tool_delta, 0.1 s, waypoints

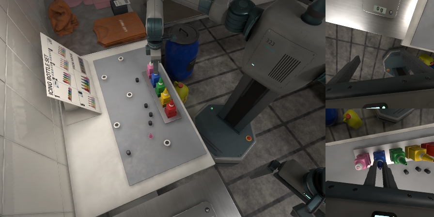R -25 735 652, 0 100 -1, 7 -1 -100, 17. L 342 579 40, 0 100 0, -69 0 73, 128. Base. Camera 876, 2 87 49, 100 -2 0

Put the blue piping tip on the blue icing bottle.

R500500500500500501523 L500500500 B500500500
